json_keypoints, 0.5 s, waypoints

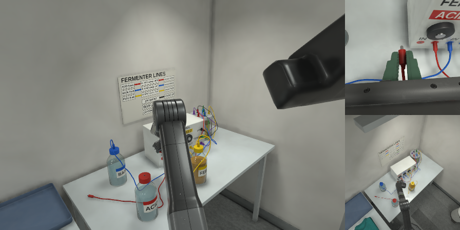R 699 -410 941, 65 -16 -75, -9 -99 14, 12. Base. Camera -147 254 1537, 69 -64 -33, -68 -73 -3
{"arm": {"points": [621.3, -390.1, 1030.8, 700.1, -393.7, 938.9, 697.3, -425.7, 943.5]}, "base": [0.0, 0.0, 0.000]}

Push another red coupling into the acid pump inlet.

{"arm": {"points": [621.0, -438.0, 942.8, 705.3, -453.7, 858.2, 702.6, -473.6, 861.6]}, "base": [0.0, 0.1, 0.000]}
